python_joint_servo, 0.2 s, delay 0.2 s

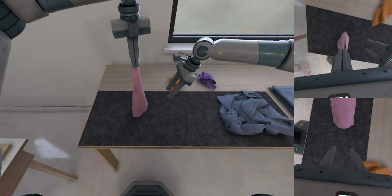R joints 95 42 -100 108 -78 63 -29, 583 -120 162, -1 38 -93, 100 0 -1, 50. L joints 108 21 -91 91 112 -95 -89, 586 50 333, -8 -3 -100, 34 -94 0, 2. Torso joints 709. Base. Head 0 49. Camera 135 -1 631, 66 0 -76, 0 -100 0
right.servo_j([1.659, 0.741, -1.748, 1.878, -1.360, 1.093, -0.500])
right.gripper.move(0.050)
left.servo_j([1.891, 0.370, -1.588, 1.594, 1.954, -1.657, -1.555])
left.gripper.move(0.002)
torso.move(0.709)
base.move(0.000, 0.000, 0.000)
head.move(0.000, 0.851)

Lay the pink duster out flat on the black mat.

right.servo_j([1.667, 0.636, -1.783, 1.873, -1.432, 1.115, -0.382])
left.servo_j([1.825, 0.481, -1.616, 1.706, 1.887, -1.609, -1.571])
left.gripper.move(0.000)
